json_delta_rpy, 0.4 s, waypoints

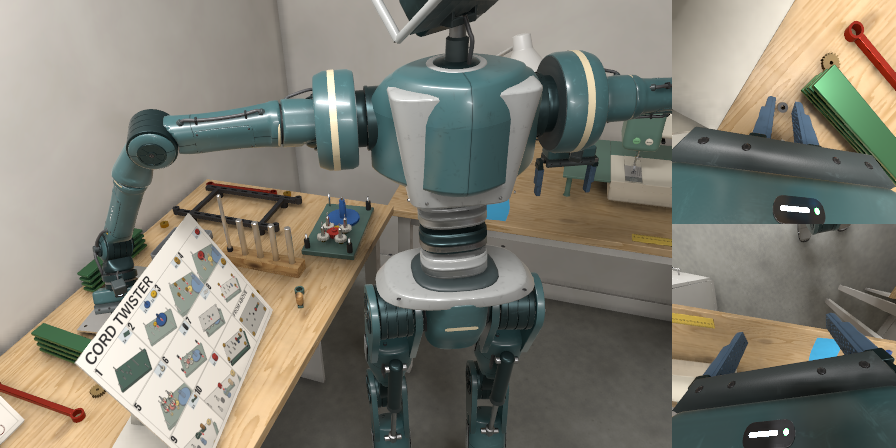R 273 -332 149, 0 0 -100, 0 100 0, 110. L -40 683 42, -47 -6 -88, -13 99 0, 24. Base. Camera -903 210 869, 84 2 -55, -3 -100 -7

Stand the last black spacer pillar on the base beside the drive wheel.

{"right": {"position": {"x": 0.0, "y": -0.1, "z": 0.0}}, "left": {"position": {"x": 0.4, "y": -0.5, "z": -20.2}}, "base": {"forward": -0.2, "left": 0.1, "turn_left": 0.0}}
